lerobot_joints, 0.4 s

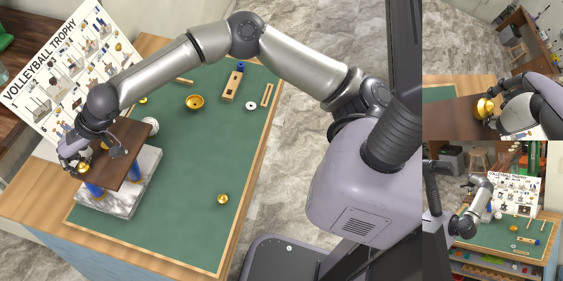R joints 114 7 56 67 -66 -38 18, 618 91 176, 0 0 -100, 81 58 0, 4, tips 2 29 103, 20 54 105, 6 38 58, -9 35 52. Torso joints 742. Base. Camera 207 372 866, 19 -53 -83, -94 -33 -1
{"j1.pos": 114.0, "j2.pos": 7.2, "j3.pos": 56.3, "j4.pos": 66.6, "j5.pos": -65.8, "j6.pos": -38.4, "j7.pos": 17.8, "grip.pos": 5, "thumb_x.pos": 2.2, "thumb_y.pos": 29.2, "thumb_z.pos": 103.4, "index_x.pos": 20.0, "index_y.pos": 54.1, "index_z.pos": 105.4, "middle_x.pos": 5.8, "middle_y.pos": 37.9, "middle_z.pos": 57.6, "ring_x.pos": -8.6, "ring_y.pos": 34.8, "ring_z.pos": 52.4, "t1.pos": 742.3, "forward.pos": 0.0, "left.pos": 0.0, "turn_left.pos": 0.0}

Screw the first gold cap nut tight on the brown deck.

{"j1.pos": 114.5, "j2.pos": 7.2, "j3.pos": 56.0, "j4.pos": 67.2, "j5.pos": -66.0, "j6.pos": -38.3, "j7.pos": 18.6, "grip.pos": 0, "thumb_x.pos": 14.1, "thumb_y.pos": 30.5, "thumb_z.pos": 101.8, "index_x.pos": 13.7, "index_y.pos": 50.3, "index_z.pos": 102.8, "middle_x.pos": 5.8, "middle_y.pos": 37.9, "middle_z.pos": 56.9, "ring_x.pos": -8.6, "ring_y.pos": 34.8, "ring_z.pos": 52.5, "t1.pos": 742.3, "forward.pos": 0.0, "left.pos": 0.0, "turn_left.pos": 0.0}
